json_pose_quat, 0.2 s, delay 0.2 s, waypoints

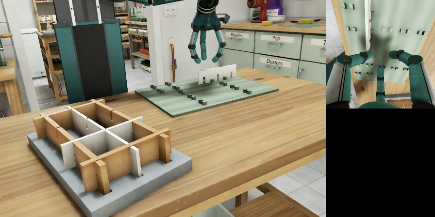R 129 368 114, 0 -1 -100, 97 -24 0, 46, tips 0 -31 153, 27 16 152, -27 16 153. Base. Camera 976 -11 289, -90 23 -36, 27 96 -6
{"arm": {"position": [0.129, 0.368, 0.114], "rotation": [0.002, 0.788, 0.615, -0.002], "gripper": 0.046, "thumb": [0.000, -0.031, 0.153], "index": [0.027, 0.016, 0.152], "middle": [-0.027, 0.016, 0.153]}, "base": [0.000, 0.000, 0.000]}

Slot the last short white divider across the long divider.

{"arm": {"position": [0.092, 0.414, 0.104], "rotation": [-0.004, 0.692, 0.722, -0.002], "gripper": 0.045, "index": [0.026, 0.015, 0.152], "middle": [-0.026, 0.015, 0.153]}, "base": [0.001, 0.000, 0.000]}
